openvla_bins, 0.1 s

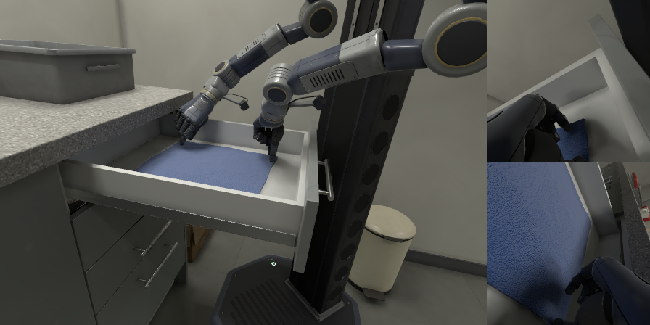R -179 -73 822, -49 72 49, -32 38 -87, 22, tips 15 21 124, 15 72 125, 6 44 75, -10 41 66, -22 39 60. L 78 -26 754, -7 91 41, 2 41 -91, 22, tips 15 -21 124, 15 -73 125, 7 -43 74, -10 -40 66, -22 -39 60. Camera 1067, 7 -91 -41

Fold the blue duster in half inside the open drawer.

128 128 129 128 128 128 59 128 128 128 128 128 128 128 128 128 128 128 128 128 128 128 128 128 128 128 128 128 59 128 128 128 128 128 128 128 128 128 128 128 128 128 128 128
